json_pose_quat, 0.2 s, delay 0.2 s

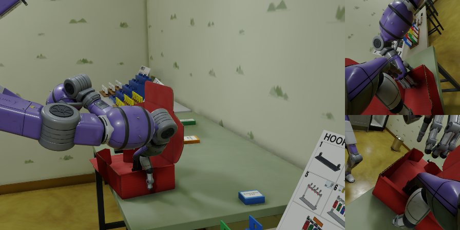R 595 -126 838, 1 -5 -100, -26 96 -5, 47, tips 15 14 124, 21 77 125, 4 75 125, -13 73 122. L 524 -24 952, 28 -3 -96, -50 85 -17, 96, tips 15 12 123, 21 -106 124, 4 -106 126, -12 -106 122. Base. Camera 344 -1295 1305, 28 94 -21, 96 -29 -3
{"right": {"position": [0.595, -0.126, 0.838], "rotation": [0.004, -0.132, 0.991, -0.025], "gripper": 0.047, "thumb": [0.015, 0.014, 0.124], "index": [0.021, 0.077, 0.125], "middle": [0.004, 0.075, 0.125], "ring": [-0.013, 0.073, 0.122]}, "left": {"position": [0.524, -0.024, 0.952], "rotation": [0.130, -0.269, 0.953, -0.052], "gripper": 0.096, "thumb": [0.015, 0.012, 0.123], "index": [0.021, -0.106, 0.124], "middle": [0.004, -0.106, 0.126], "ring": [-0.012, -0.106, 0.122]}, "base": [0.000, 0.000, 0.000]}

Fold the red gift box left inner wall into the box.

{"right": {"position": [0.595, -0.123, 0.902], "rotation": [0.003, -0.132, 0.991, -0.005], "gripper": 0.096, "thumb": [0.015, -0.012, 0.123], "index": [0.020, 0.102, 0.125], "middle": [0.004, 0.106, 0.125], "ring": [-0.013, 0.107, 0.122]}, "left": {"position": [0.525, 0.027, 0.956], "rotation": [0.100, -0.406, 0.906, -0.074], "ring": [-0.012, -0.107, 0.122]}}
